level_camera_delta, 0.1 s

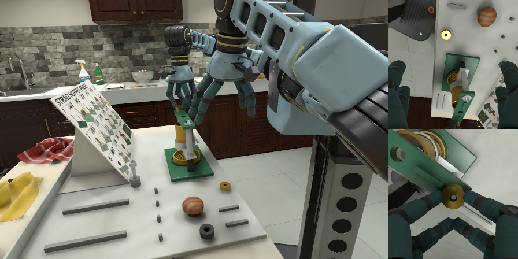R -47 183 773, 2 100 0, -75 1 66, 22, tips 18 -19 131, 19 19 130, -19 5 126, -19 -5 125. L 58 135 493, -10 97 23, -93 -1 -36, 112, tips 18 66 131, 19 -66 131, -19 -67 131, -19 66 131. Base. Camera 377, -1 34 94, 100 4 0

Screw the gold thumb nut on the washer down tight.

R500500500500501500496t500499500m500501500r500499500 L500500500t500500500i500500500m500500500r500500500 B500500500
